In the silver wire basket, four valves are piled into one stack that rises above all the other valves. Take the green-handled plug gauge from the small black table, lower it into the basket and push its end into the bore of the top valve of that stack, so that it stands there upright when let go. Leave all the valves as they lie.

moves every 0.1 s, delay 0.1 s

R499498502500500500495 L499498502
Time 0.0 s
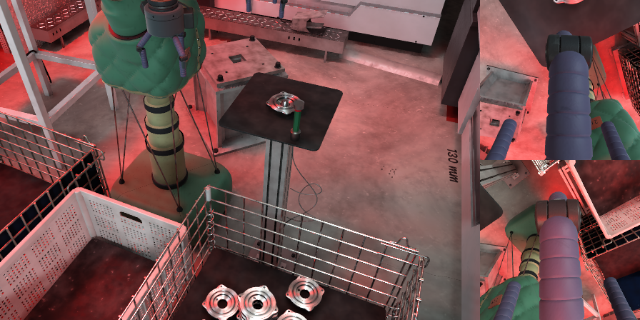C542 R459628479499600500462500408102e405536537 L520634560499600500461500408102e485542635

R505500503501502499500
R514502506502504497487
R526506509504508495500 L500497501
R537509512506512493478 L500495501
R547512514508515491500 L500493501
R553514515509517490490 L499492501
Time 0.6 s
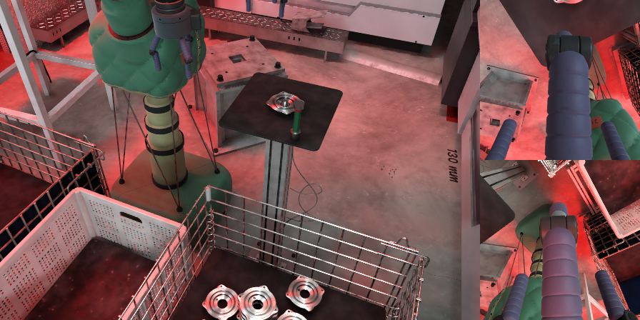C542 R467630481504600505454506411080e409538534 L520633560499600500461500408102e485542635

R557515515509518489500 L499491501
R558516516510518488489 L499491502
R559517516510518488500 L499490502
R559517516510518488500 L499490502
R558517516510519488500 L499489501
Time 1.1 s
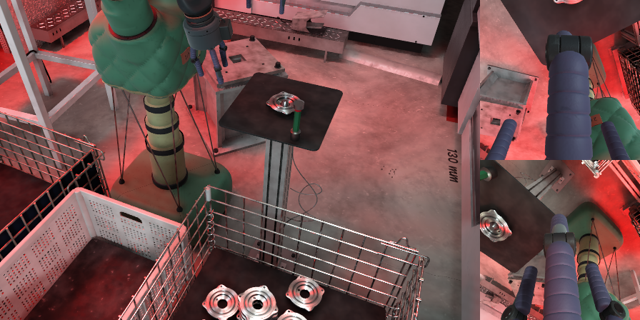C542 R489637486520597515437525427062e418543528 L520630560500600500461500408102e484541636

R557518516510519488500 L499489501
R557519516510519488500 L499489502
R558521515510519488500 L499490502
R558522515510519488500 L499490502
R557523515509519488500 L499491502
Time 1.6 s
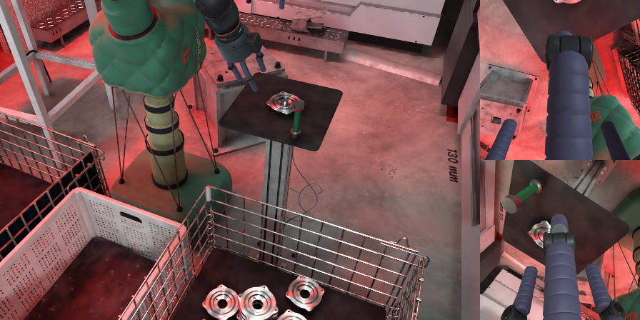C542 R512645492539590520426543449062e428550523 L520627560500600500461500408102e483541637

R552522515509518488500 L500491502
R546520513508516489500 L499492502
R537517510506513491500
R528513507505510493500 L499495502
R517509505503507496500
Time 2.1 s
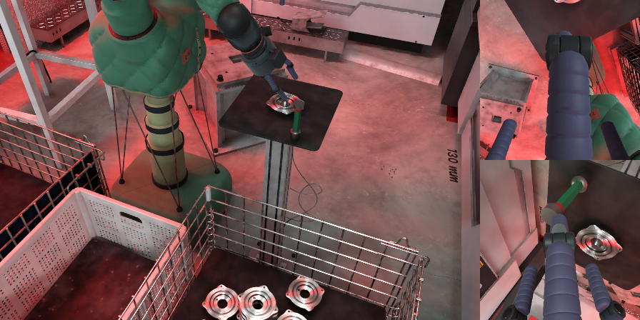C542 R530654496554581520424558471062e437557521 L520624560499600500461500408102e483540637

hold
R503500502
hold
hold
hold
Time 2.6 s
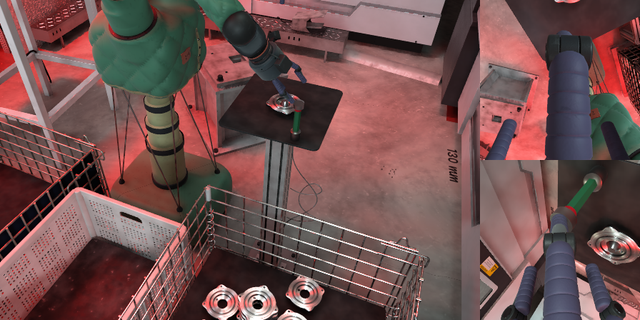C542 R534656497557579519424561476062e438558521 L520624560499600500461500408102e483540637

hold
R499497502 L499498502
R499496503 L499497503
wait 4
R500506495
R500514490
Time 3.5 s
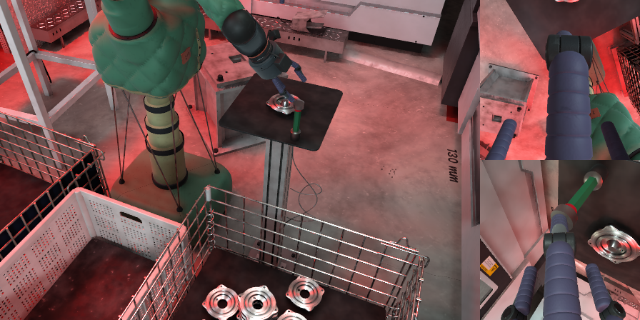C542 R533656497558579519424561476062e438558521 L520623561499600500461500408102e482540638

R505523489
R510527492
R514526498
R514522502
R512515504
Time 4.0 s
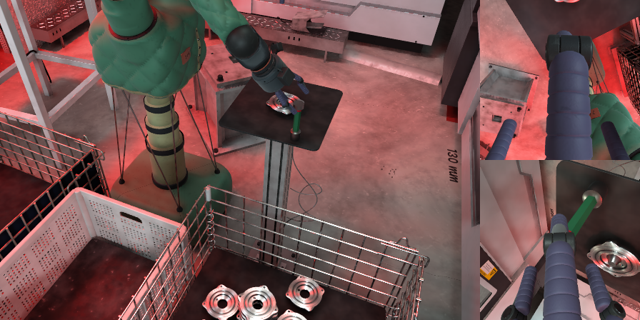C542 R537665494557580520424561476062e444566517 L520623561500600500461500408102e482540638

R508510505
R505505504
R502502503
hold
hold
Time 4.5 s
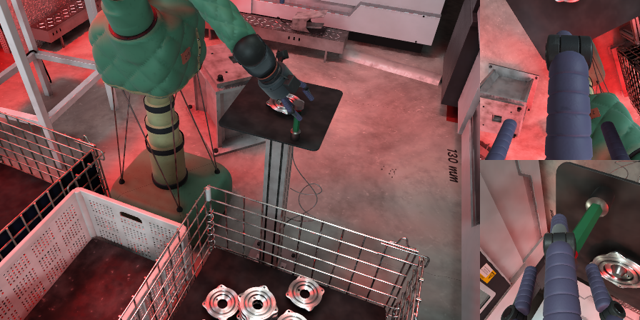C542 R540669495557579519424561476062e446568517 L520623561499600500461500408102e482540638

R499499502500500499460
R499499502500500499460
R499499501500500500460
R499498501
hold
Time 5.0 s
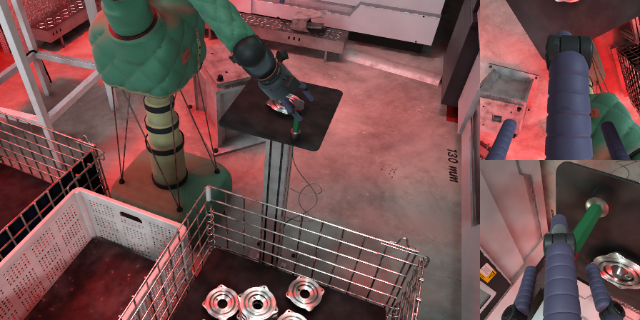C542 R540669495558579520424561476050e446568517 L520623561499600500461500408102e482540638

R500498502500500500460
R500498502500500500468
hold
hold
hold
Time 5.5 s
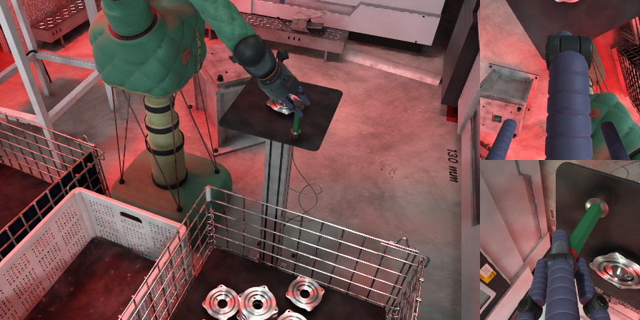C542 R540669495557579520424561476030e446568517 L520623561499600500461500408102e482540638

R499498501
hold
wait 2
R499490501
R498482499
R497470493499502499500
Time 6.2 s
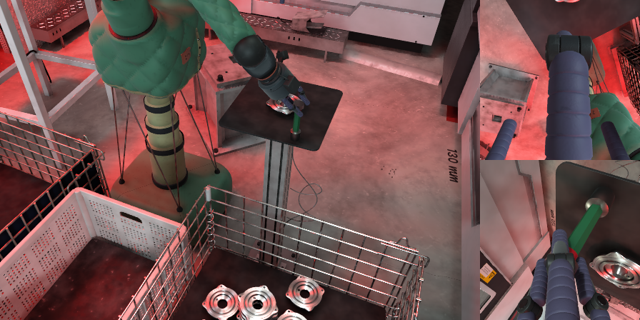C542 R540668495558579520424561477030e446567517 L520623561499600500461500408102e482540638

R494462485499505499500
R490463472500511500500
R486468459500517500500
R483478449500522500500
R482486444500524500500
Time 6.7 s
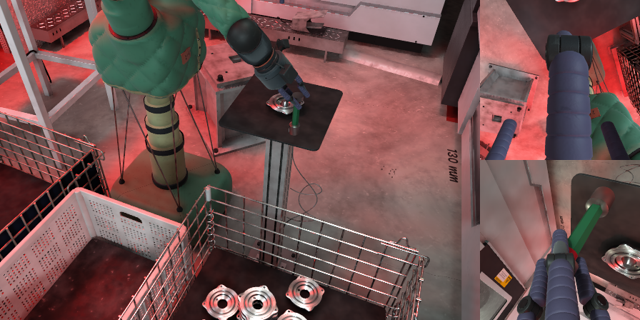C542 R536656484560579511422561488030e440562518 L520623561499600500461500408102e482540638

R481492442499525500500
R481496441499525500500
R480499443499525500500
R480500443499525500500
R480501442500526500500
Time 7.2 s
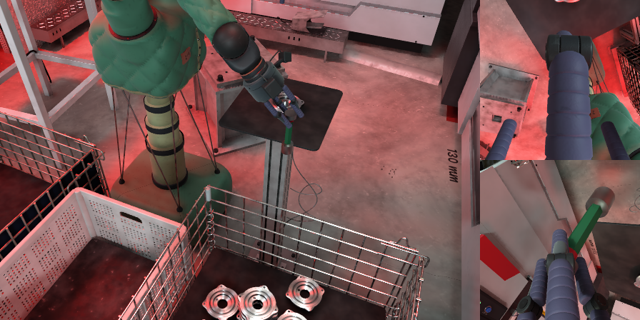C542 R529655461560579490422561515030e436563514 L520623561499600500461500408102e482540638

R480504442500525500500
R480506442500525500500
R480508442499525500500
R480509443499526500500
R479510444499526500500
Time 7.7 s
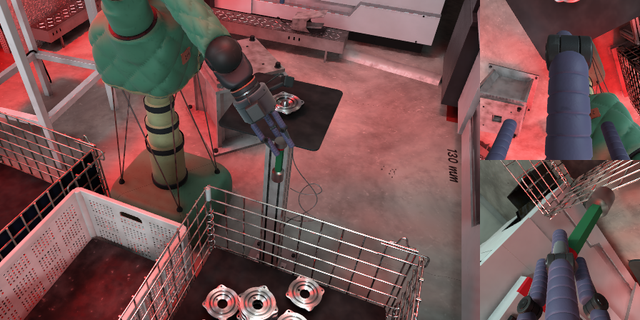C542 R523658440554580473430560538030e437568510 L520623561500600500461500408102e482540638

R479513445499526500500
R480518446499525500500
R480526449499525500500
R482532454499524500500
R485539464499521500500
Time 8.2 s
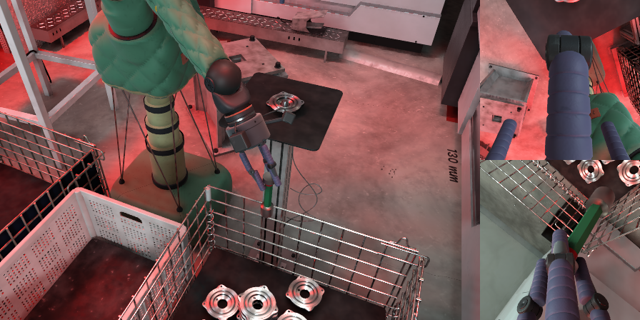C542 R515667416540580455448560561030e441582503 L520623561500600500461500408102e482540638

R489541475499515500500
R494539486499509500500
R497532494
R499524499
R499516501
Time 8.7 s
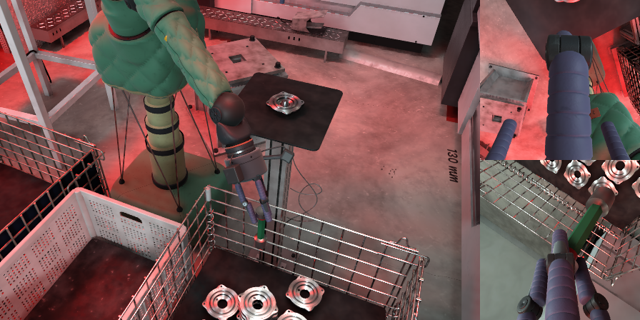C542 R513683409533579449457561567030e445596500 L520623561500600500461500408102e482540638

R499508502
hold
hold
hold
R500499503 L499500502
R500502502e502507498 L499504502e502507497
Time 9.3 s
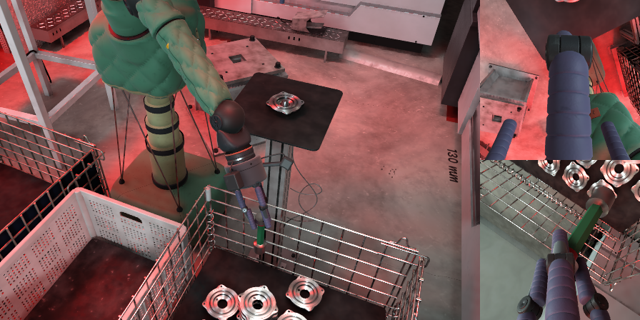C542 R513685409533579449457561567030e445598500 L520623561499600500461500408102e482540638

R500509502e502513498 L499510502e502513497
R499516502e501521499 L499517502e502521497
R499524503e501529500 L499524502e501528497
R499528502e501534500 L499531502e502532497
R499532502e502538499 L499535502e503534496
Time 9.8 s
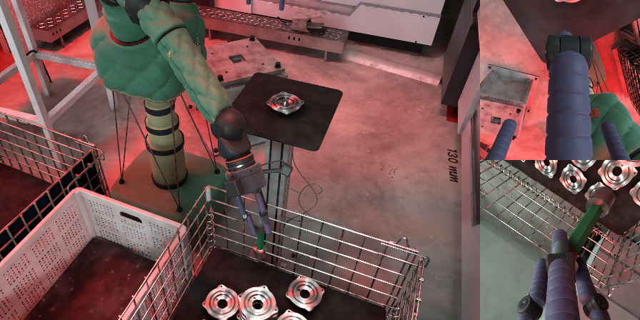C542 R513692409533580449457561567030e445603500 L520630561499600500461500408102e482544638

R499532501e502538499 L499535502e503534496
R499530501e502537499 L500532502e502534497
R499528502e501534500 L499529502e502533497
R499526502e501534500 L499528502e501532497
R499526502e501533500 L499528502e502531497
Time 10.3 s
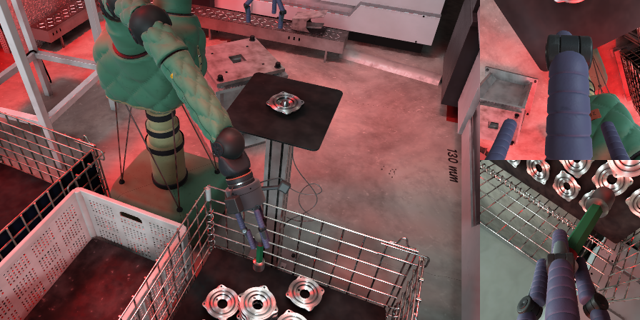C542 R513706409533580449457561567030e445618499 L520644561499600500461500408102e483559638

R500526502e502534500 L499528501e502532497
R500527502e501533500 L500528501e502532497
R500528503e502534500 L499529501e501534497
R499528502e501534500 L499530502e501533497
R499525502e501532500 L499527502e501531497
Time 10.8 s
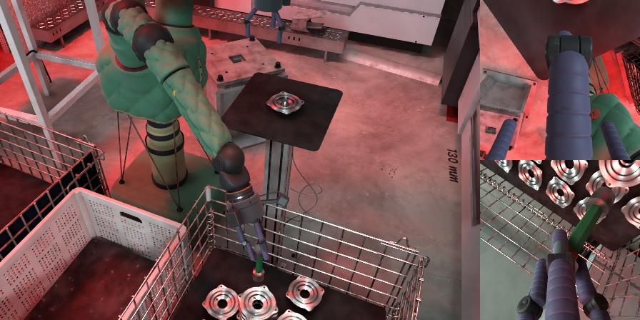C542 R513718409533580449457561567030e445630499 L520656561499600500461500408102e483571638

R499524501e501531499 L499526502e502529497
R499525502e501532499 L500526502e502530497
R499527502e501533500 L500528501e502532497
R500525502e501532500 L500526501e501532498
R500518501e500528500 L499521502e500530498
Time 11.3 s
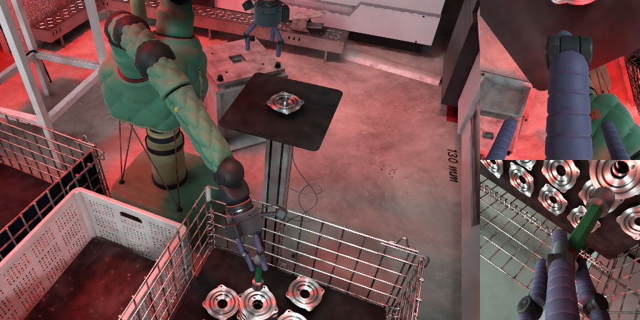C542 R513730409533580449457561567030e445642499 L520667561499600500461500408102e483583638

R500511502e501521500 L499514502e500522498
R499505502
hold
hold
hold
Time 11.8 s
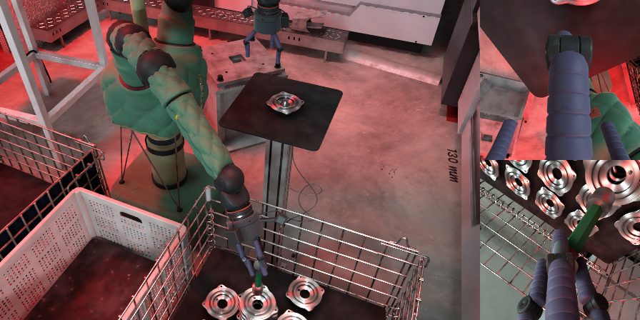C542 R513733409533579449457561567030e445646500 L520671561499600500461500408102e482588638

hold
hold
R500508500500500499500
R501519499
R501529499
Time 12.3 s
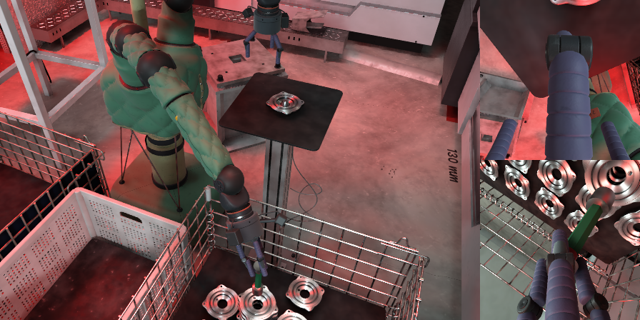C542 R513735409534580449457561567030e445648499 L520671561500600500461500408102e482588638

R501531500
R500526501499500499500
R499520503
R499514503
R499507502
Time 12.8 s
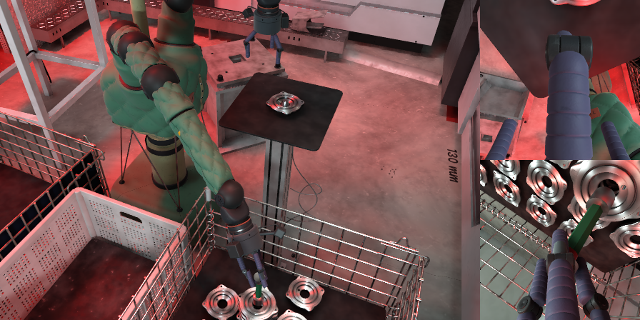C542 R514746409534579449458561567030e447657499 L520671561499600500461500408102e482588638

R499503502
hold
hold
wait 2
R499499501
R499502501500500501500
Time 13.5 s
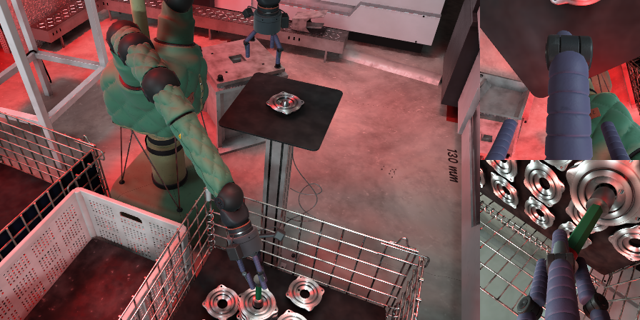C542 R514748409534579449458561567030e447658499 L520671561499600500461500408102e482588638

R499503500
R499503501
R499502501
R499503502
R499504502
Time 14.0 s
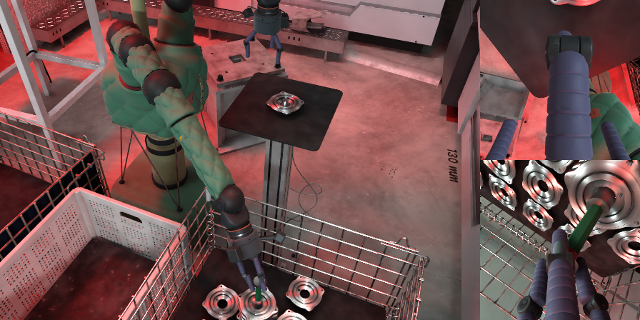C542 R514750408534579449457561567030e447660498 L520671561499600500461500408102e482588638

R499504502
hold
hold
hold
hold
R499499501501500501500
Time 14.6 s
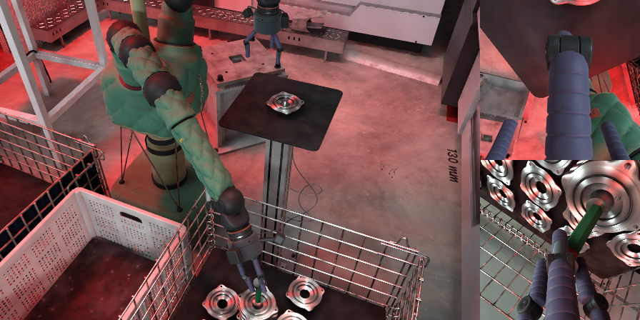C542 R514752408534579449458561567030e448662498 L520671561499600500461500408102e482588638

R499500501
R499501500
R499503501501500501500
R499505501
hold
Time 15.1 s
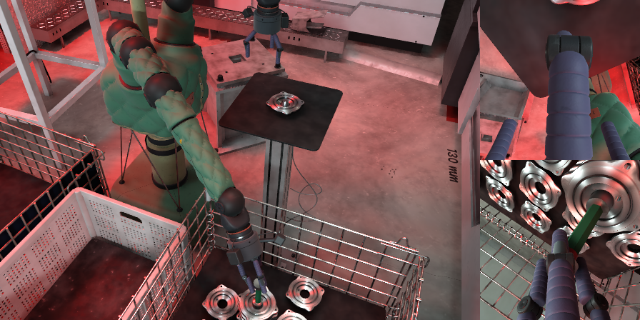C542 R514752408534580450457560568030e448663498 L519671561500600500461500408102e483588638

hold
R499506502
hold
hold
R499498501500500500500
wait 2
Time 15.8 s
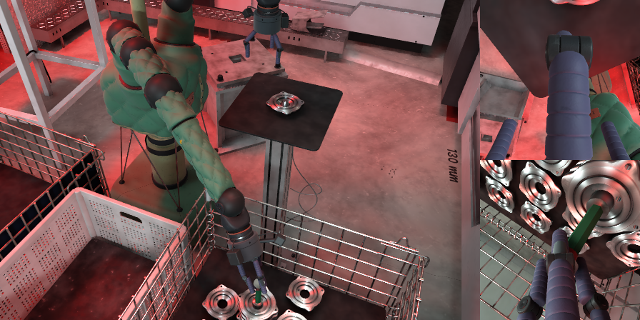C542 R514752408533580450457560568030e448663498 L520671561499600500461500408102e483588637

hold
R499497502
hold
hold
hold
